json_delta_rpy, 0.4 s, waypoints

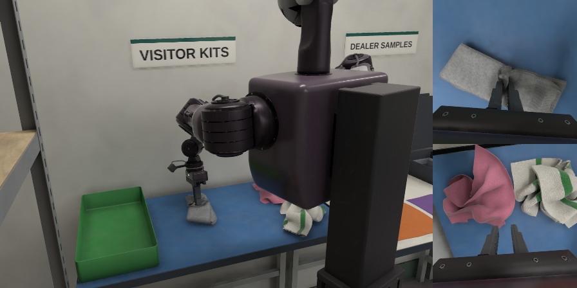R 408 -240 130, 0 0 -100, -95 30 0, 22. L 554 19 27, -20 6 -98, 95 -24 -21, 9. Base. Camera -468 620 628, 79 -54 -30, -57 -82 -3

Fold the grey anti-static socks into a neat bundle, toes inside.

{"right": {"position": {"x": 0.3, "y": 0.1, "z": -0.2}, "rotation": {"roll": 0.1, "pitch": 0.1, "yaw": 0.0}}, "left": {"position": {"x": 0.9, "y": 0.8, "z": -2.8}, "rotation": {"roll": -1.2, "pitch": -3.6, "yaw": 0.0}, "grip": 0.23}, "base": {"forward": 0.1, "left": -0.1, "turn_left": 0.0}}
